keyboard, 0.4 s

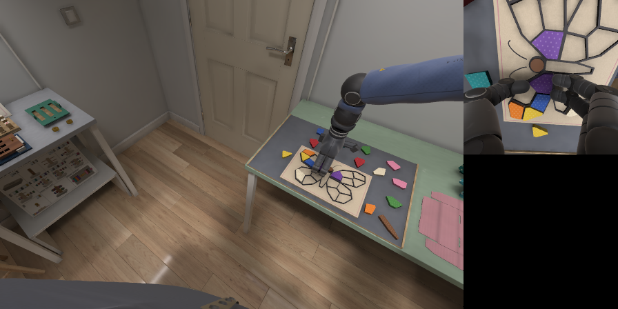R 363 687 547, -2 100 -2, -54 -2 -84, 36, tips 0 -31 158, 15 28 160, -15 28 160. Camera 715, 0 75 67, 100 0 0

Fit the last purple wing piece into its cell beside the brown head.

> f1 s1 x3 thumb 0 -2 1 index 0 2 1 middle 0 2 1
